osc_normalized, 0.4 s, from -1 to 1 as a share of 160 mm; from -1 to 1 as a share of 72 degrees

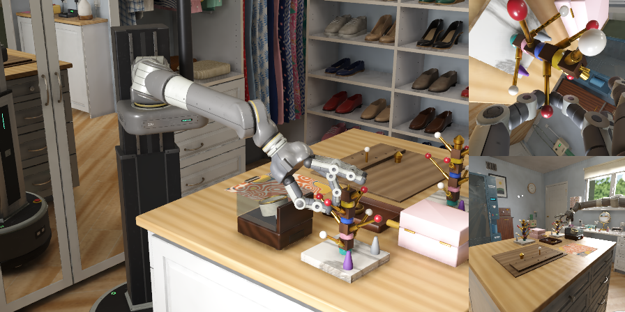R 934 239 183, 50 54 -68, 26 65 71, 3, tips 0 -14 176, 30 98 175, 0 12 178, -30 98 176. Base. Camera 2212 -432 823, -89 30 -34, 33 95 -2

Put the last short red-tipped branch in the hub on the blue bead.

[-0.036, 0.061, -0.056, 0.001, -0.019, -0.025, 1.00, 0.000, 0.000, 0.000, 0.000, 0.000, 0.000, 0.000, 0.000, 0.000, 0.000, 0.000, 0.000, 0.000, 0.000, 0.000]
